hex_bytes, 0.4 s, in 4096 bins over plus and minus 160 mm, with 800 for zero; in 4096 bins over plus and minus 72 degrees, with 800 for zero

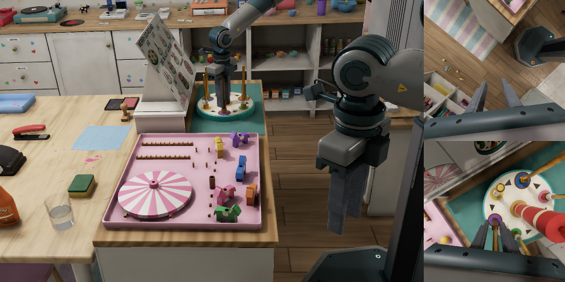R 9 734 1556, 0 100 0, 64 0 77, 32. L 192 475 551, 0 100 0, 71 0 71, 42. Base. Camera 1570, -3 50 86, 100 5 0

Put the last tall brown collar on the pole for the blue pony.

7F181150D800800800C06800800800800800800ACC800800800
